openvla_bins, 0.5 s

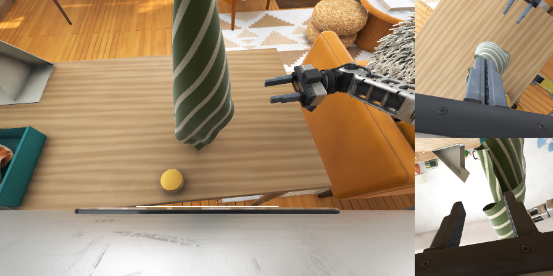R 181 -132 504, -99 15 3, 12 88 -45, 50. L -11 -225 182, 30 8 95, 50 84 -23, 2. Base. Head 0 63. Camera 520, 0 -45 -89

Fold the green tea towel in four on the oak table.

96 139 136 129 134 125 107 128 128 128 128 128 128 0 128 128 128 128 128
